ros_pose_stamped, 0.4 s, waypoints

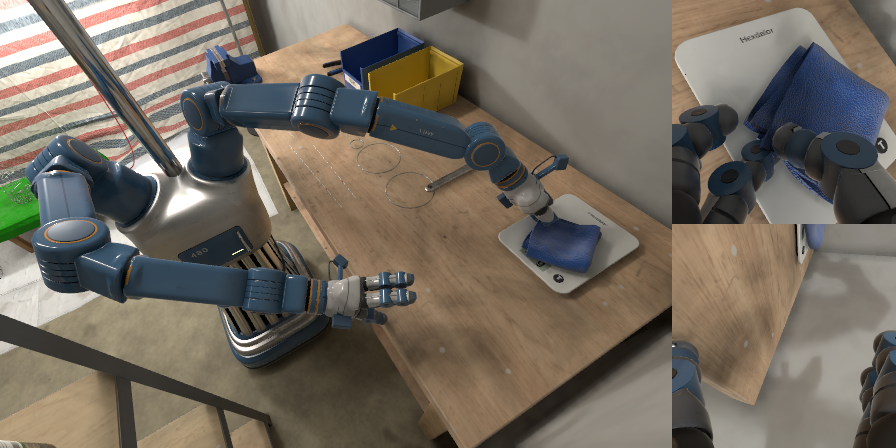R 633 290 87, 48 82 -32, 16 28 95, 115, tips 0 -71 116, 15 71 117, -15 70 117. L 628 677 64, 54 47 -70, 82 -49 30, 8, tips 0 4 110, 15 -40 118, -16 -12 120. Camera 825 170 642, -58 18 -80, 47 87 -14
right_pose: {position: {x: 0.6333, y: 0.2896, z: 0.0869}, orientation: {x: 0.210, y: 0.785, z: 0.563, w: 0.153}}
right_gripper: {position: 0.1146}
right_thumb: {thumb_x: 0.0000, thumb_y: -0.0715, thumb_z: 0.1157}
right_index: {index_x: 0.0154, index_y: 0.0706, index_z: 0.1175}
right_middle: {middle_x: -0.0155, middle_y: 0.0705, middle_z: 0.1173}
left_pose: {position: {x: 0.6280, y: 0.6770, z: 0.0636}, orientation: {x: -0.773, y: -0.501, z: -0.386, w: 0.054}}
left_gripper: {position: 0.0075}
left_thumb: {thumb_x: 0.0000, thumb_y: 0.0041, thumb_z: 0.1101}
left_index: {index_x: 0.0152, index_y: -0.0402, index_z: 0.1175}
left_middle: {middle_x: -0.0160, middle_y: -0.0118, middle_z: 0.1199}

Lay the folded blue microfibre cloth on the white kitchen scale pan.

right_pose: {position: {x: 0.6329, y: 0.2897, z: 0.0862}, orientation: {x: 0.211, y: 0.786, z: 0.561, w: 0.152}}
right_thumb: {thumb_x: 0.0000, thumb_y: -0.0717, thumb_z: 0.1160}
right_index: {index_x: 0.0154, index_y: 0.0707, index_z: 0.1170}
right_middle: {middle_x: -0.0155, middle_y: 0.0708, middle_z: 0.1171}
left_pose: {position: {x: 0.6275, y: 0.6773, z: 0.0651}, orientation: {x: -0.773, y: -0.501, z: -0.387, w: 0.054}}
left_gripper: {position: 0.0000}
left_thumb: {thumb_x: 0.0000, thumb_y: 0.0030, thumb_z: 0.1093}
left_index: {index_x: 0.0152, index_y: -0.0400, index_z: 0.1177}
left_middle: {middle_x: -0.0150, middle_y: -0.0060, middle_z: 0.1182}
